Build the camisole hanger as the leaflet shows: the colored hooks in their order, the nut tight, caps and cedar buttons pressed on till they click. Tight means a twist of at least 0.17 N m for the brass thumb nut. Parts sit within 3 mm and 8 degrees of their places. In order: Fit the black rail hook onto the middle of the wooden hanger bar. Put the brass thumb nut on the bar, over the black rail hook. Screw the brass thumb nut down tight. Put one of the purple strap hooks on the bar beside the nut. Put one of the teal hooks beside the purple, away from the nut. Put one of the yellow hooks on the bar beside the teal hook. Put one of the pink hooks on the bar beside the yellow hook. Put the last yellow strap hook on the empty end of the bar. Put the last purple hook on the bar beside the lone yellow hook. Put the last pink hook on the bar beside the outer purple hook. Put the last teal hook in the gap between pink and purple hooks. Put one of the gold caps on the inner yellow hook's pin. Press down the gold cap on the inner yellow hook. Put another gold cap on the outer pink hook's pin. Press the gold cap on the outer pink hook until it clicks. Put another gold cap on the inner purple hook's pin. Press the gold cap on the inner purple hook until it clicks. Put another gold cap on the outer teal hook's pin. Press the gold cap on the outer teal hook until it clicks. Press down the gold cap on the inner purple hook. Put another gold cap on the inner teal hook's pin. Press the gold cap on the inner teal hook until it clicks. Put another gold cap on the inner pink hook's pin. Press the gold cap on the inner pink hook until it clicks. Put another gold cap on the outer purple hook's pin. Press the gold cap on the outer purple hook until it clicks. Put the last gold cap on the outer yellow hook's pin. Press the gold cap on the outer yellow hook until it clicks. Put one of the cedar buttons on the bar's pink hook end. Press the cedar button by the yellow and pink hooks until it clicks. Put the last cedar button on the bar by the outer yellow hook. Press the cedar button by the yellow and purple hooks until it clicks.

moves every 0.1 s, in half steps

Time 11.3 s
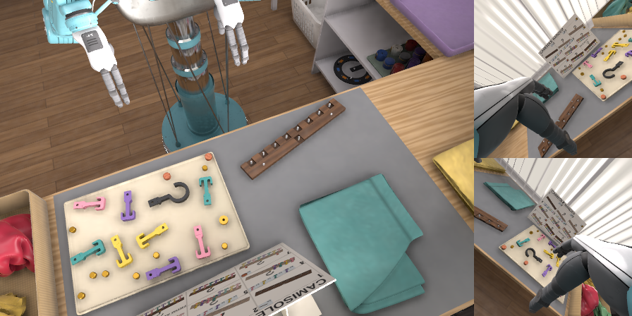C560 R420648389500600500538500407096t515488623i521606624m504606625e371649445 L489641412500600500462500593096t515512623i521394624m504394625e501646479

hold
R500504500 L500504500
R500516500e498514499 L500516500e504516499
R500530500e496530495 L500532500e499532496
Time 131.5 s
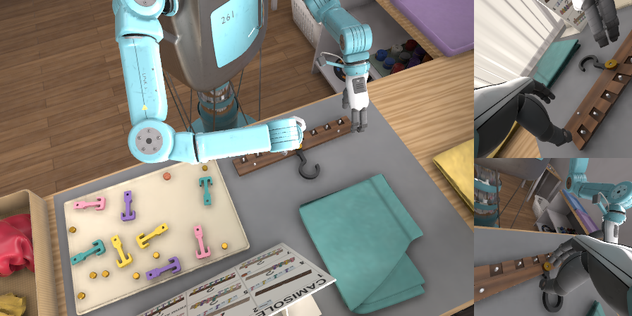C560 R526699373500600500555500584038t515520624i521573625m504574625e445649347 L575699396510600499488502599072t515497624i521410625m505409625e562671489

R458486462500536500500 L528478490497534488500t500495500i500504500m500505500
R458488460500536500500 L530480489496534487500t500489501i500506501m500503500
R455490457500536500500 L535484490496534487500t500496500i500503500
R452492455500538500500 L534486488497534488500m500501500
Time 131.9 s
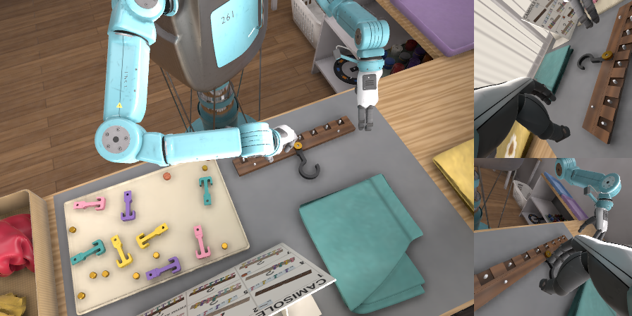C560 R517696365500600499575500566038t515520624i521573625m504574625e430645346 L582695394518598494513504599060t516489625i521415626m505413625e568666489

R452492455500538500500 L534486488495534489500t500492500i500506500m500504500
R452492455502536499500 L535486490495534489500t500498500i500503500m500503500
R453492457500536500500 L537486490492534488500t500496500i500505500m500507500
R453494459500536500500 L537486490492536488500t500497500i500505500
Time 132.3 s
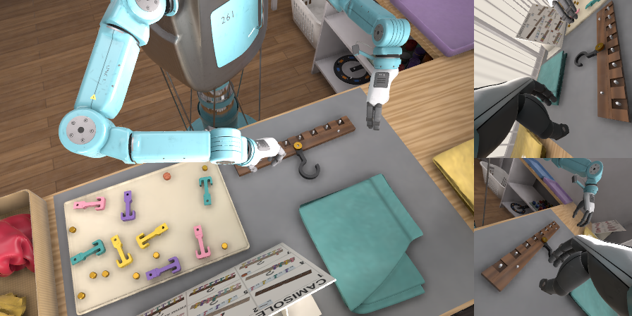C560 R507695356500600500589500546038t515520624i521573625m504574625e415637346 L588692391523596486535505593054t516486624i521419626m505416625e573660487

R455494459500536500500 L535488490491534490500i500505500m499510500
R458494460501538502500 L533488491491534490500t500496500i500505500m499506500
R460492461500538500500 L531488491491534490500t499496500i500505500m500505500
R461492465500536500500 L531486491491534490500t499496500i500506500m500505500
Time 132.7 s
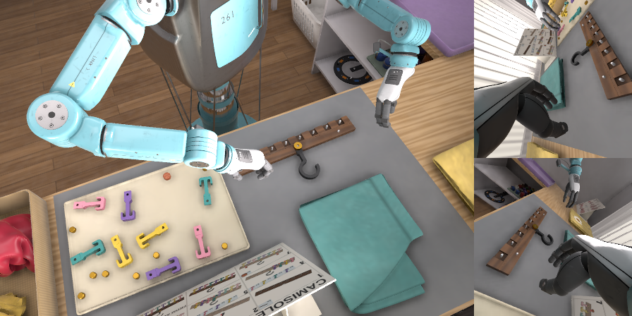C560 R497693347500600500599500516038t515520624i521573625m504574625e405627348 L597689388525593472561508579042t515482624i521425625m504425625e576655484

R464492468500536500500 L527488492490534493500t500491500i500505500m500505500
R469492471500538500500 L523488494490534493500t500495500i500505500m500506500
R474492474500534500500 L522488496490532493500t500492500i500505500m500505500
R476494480500530500500 L520488497490530494500i500505500m500505500
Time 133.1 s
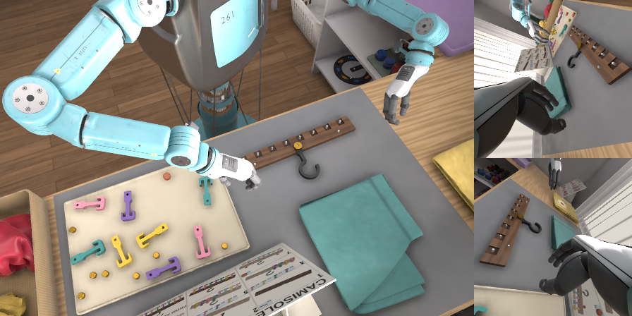C560 R491692341500600500600500492038t515520624i521573625m504574625e399618350 L601687387522589460577509563029t515476625i521431626m504431625e577650479

R481494483500522500500 L516490498493522496500i500506500m500505500
R484494486500514500500 L513492496495514497500t500495500i500506500m500505500
R489496489500508500500 L510494497498508499500i500506500m500505500
Lt500495500m500504500
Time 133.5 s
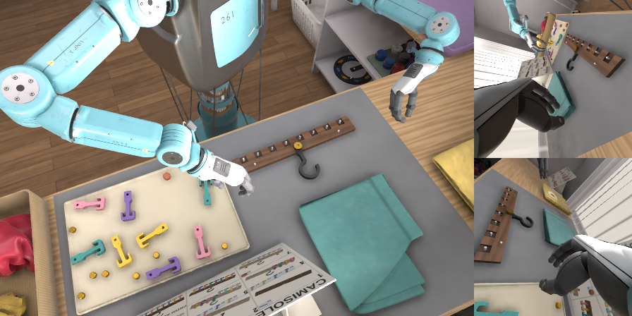C560 R487690338500600500598500478038t515520624i521573625m504574625e397614351 L604685385517586453586511550017t515470625i521438626m504437626e578646475

Lt501492498i500506498m500503499
Lt501486496i499509497m500505498
Lt499500500i500499500m500501500
Rt500498501i500502501m500498500 Lt499505501m500499500
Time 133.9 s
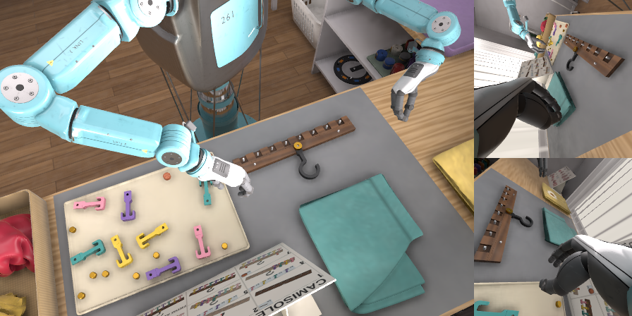C560 R486690337500600500597500477038t515520624i521573625m504574625e397614351 L604684386517586452586510550000t516459622i521446624m504443624e578646475

Rt500491502i499511502m500488494 Lm500498501
Rt500480502i497519502m501473475 Lt500503501
Rt501475500i495526499m501473463
Rt500477497i495520497m502485463
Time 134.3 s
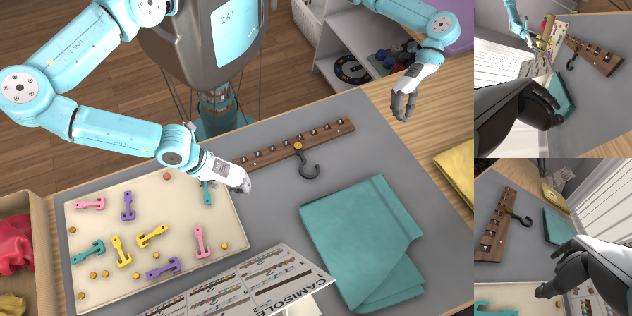C560 R486690337500600500597500477054t515502626i518594627m505548601e397614351 L604684386517586453586510550010t515466624i521441625m504441625e578646475

Rt500486497i497512497m501497477
Rm500499489
Rm500499494
Rt500501500i500498500m500499496
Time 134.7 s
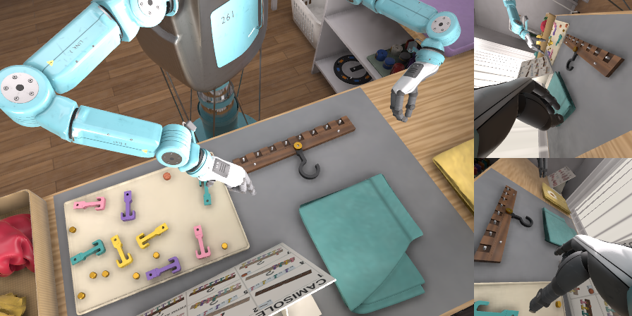C560 R486690337500600500597500477071t515488623i515604624m506544577e397614351 L605684386517586453586510550010t515466624i521441625m504441625e578646475

R495502495500502500500t500504501i500496501
R486504487500506500500t500505502i500498501
R477506477500512500500t500513503i500492502m500500498
R470508469500518500500t500504500i500502499m500500499
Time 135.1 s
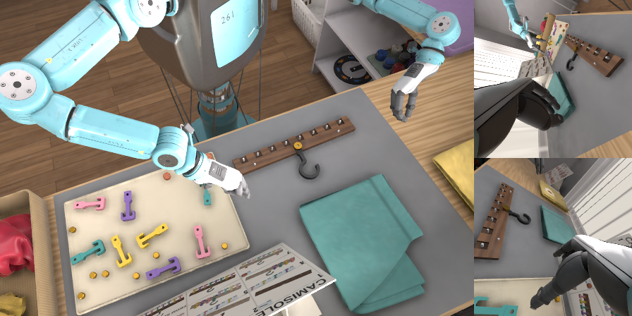C560 R484691335500600500596500473062t515494625i515598626m506544574e396612352 L605684386517586453586510550010t515466624i521441625m504441625e578646475

R463510463500522500500t500507499i500496499
R455510457500526500500t500505498i500495498m500500501
R449510450500528500500t500508499
R445510443500528500500t500511500i500492499
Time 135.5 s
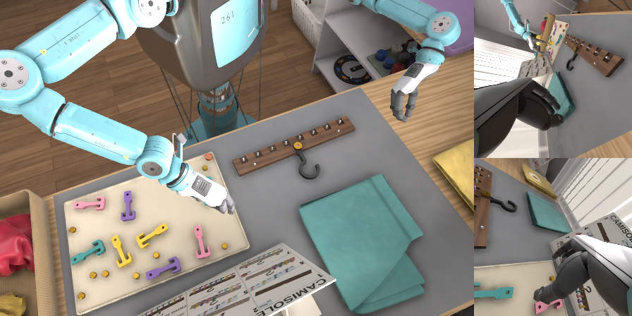C560 R474693326500600500590500456049t515503624i516590625m506543574e394606353 L605684386517586453586510550010t515466624i521441625m504441625e578646475

R442510440500528500500t500513500i500489500
R439510438498528501500t500511500i500487500
R437512439499526502500t500510500i500488500
R437514439501526502500t500509500i500488500
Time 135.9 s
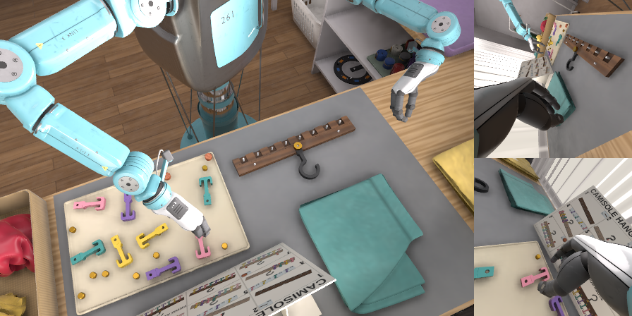C560 R463695314500600500580500440031t515516624i515578625m506544575e393602355 L605684386517586453586510550010t515466624i521441625m504441625e578646475

R442516441500528500500t500508500i500489500
R447516444500528500500t500509500i500496500
R453518451500528500500t500503500i499496500
R457520456498528501500t500504500
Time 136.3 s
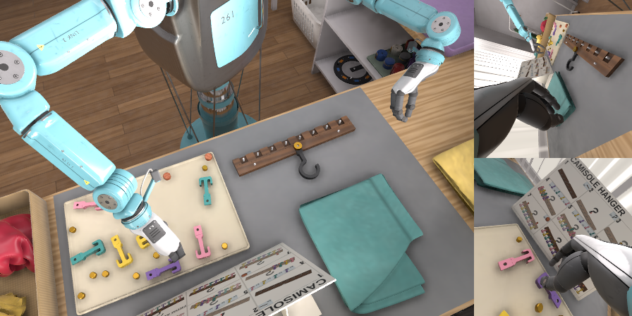C560 R451698302500600501567500425015t515526625i516568625m506544575e393603355 L604684386517586453586510550010t515466624i521441625m504441625e578646475

R465520464498526501500t501506498i501492498m500500499
R471522471498526501500t501515496i502484496m500500497
R480526479500526500500t500502500i500497500m500500499
R487526485500526500500t500505499i500496499m500500498
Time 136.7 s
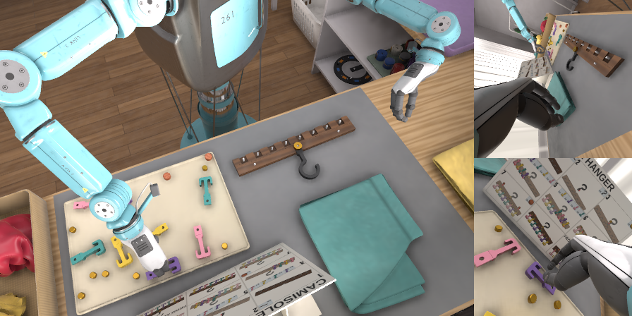C560 R443703296500600500551500414000t516535622i516557623m506543573e393608354 L605684386517586453586510550010t515466624i521441625m504441625e578646475

R493522490500520500500t499492502i499509502m500500502
R496520495498514501500
R498514499
R500506500500502500500
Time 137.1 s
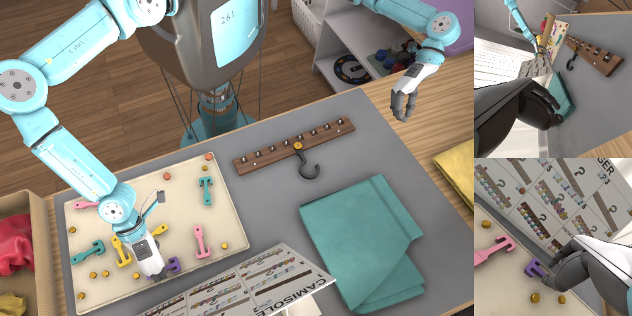C560 R442708294500600500539500408010t515529624i516564625m506544574e394611353 L605684386517586453586510550010t515466624i521441625m504441625e578646475

hold
hold
hold
R500504500
R500510500
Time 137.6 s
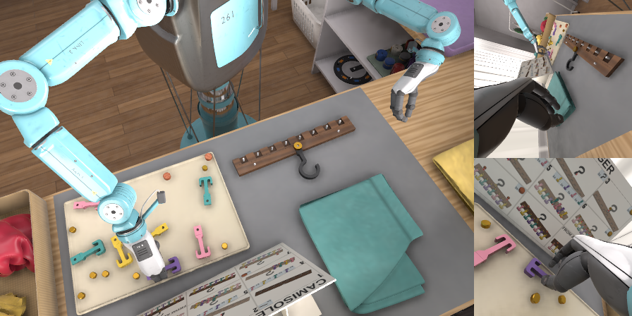C560 R442709294500600500538500408011t515528624i516565625m506544574e394611353 L605684386517586453586510550010t515466624i521441625m504441625e578646475

R499514498501500502500
R499516498
R502516499
R500516500
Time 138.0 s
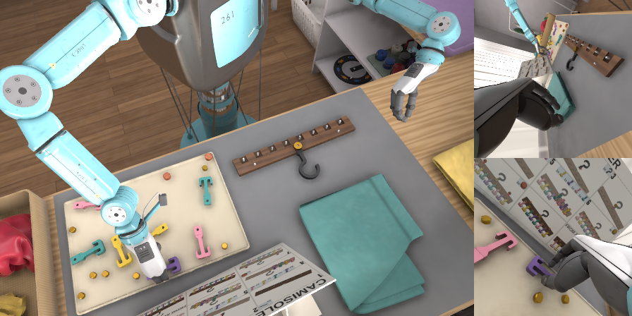C560 R442712293500600500538500408011t515528624i516565625m506544574e395614352 L605684386517586453586510550010t515466624i521441625m504441625e578646475

R499516498
R500514500
R502508499
R500502500
